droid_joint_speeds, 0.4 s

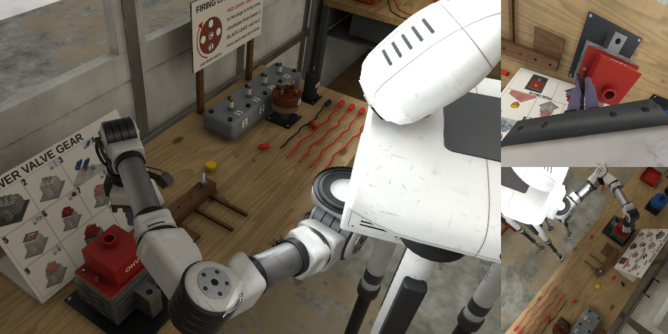R joints -67 104 75 111 72 98 115, 675 68 208, 0 0 -100, -31 95 0, 4. Torso joints 643. Base. Camera 256 667 957, 20 -74 -64, -95 -30 5

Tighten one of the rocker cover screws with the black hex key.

[-0.07, 0.26, 0.16, 0.00, -0.18, -0.25, -2.01, 1.00, 0.001, 0.000, 0.000, 0.000]
